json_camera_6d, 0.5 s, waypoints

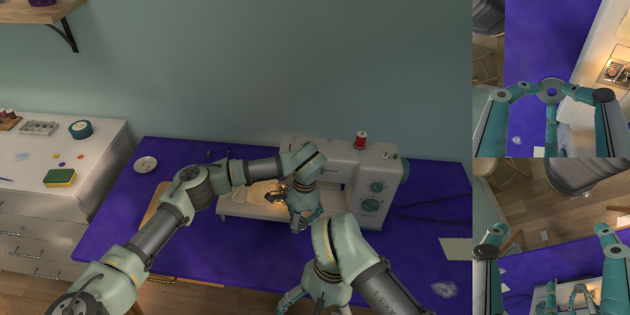R 173 304 686, 5 73 68, -56 -54 63, 142, tips 0 -82 147, 71 41 147, -71 41 147. L 184 182 963, 6 73 68, -57 -54 63, 38, tips 0 27 144, 24 -16 145, -22 -12 144. Camera 1675, -5 -73 -68
{"right": {"position": [0.173, 0.304, 0.686], "rotation": [-0.827, 0.411, -0.384, -0.560, -0.540, 0.628], "gripper": 0.142, "thumb": [0.000, -0.082, 0.147], "index": [0.071, 0.041, 0.147], "middle": [-0.071, 0.041, 0.147]}, "left": {"position": [0.184, 0.182, 0.963], "rotation": [-0.823, 0.421, -0.383, -0.566, -0.537, 0.626], "gripper": 0.038, "thumb": [0.000, 0.027, 0.144], "index": [0.024, -0.016, 0.145], "middle": [-0.022, -0.012, 0.144]}}

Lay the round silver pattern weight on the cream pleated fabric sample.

{"right": {"position": [0.173, 0.304, 0.686], "rotation": [-0.827, 0.412, -0.383, -0.560, -0.541, 0.628], "gripper": 0.142, "thumb": [0.000, -0.082, 0.147], "index": [0.071, 0.041, 0.147], "middle": [-0.071, 0.041, 0.147]}, "left": {"position": [0.046, 0.121, 1.017], "rotation": [-0.894, 0.339, -0.293, -0.445, -0.589, 0.675], "gripper": 0.023, "thumb": [0.000, 0.012, 0.138], "index": [0.005, -0.003, 0.135], "middle": [-0.005, -0.003, 0.135]}}
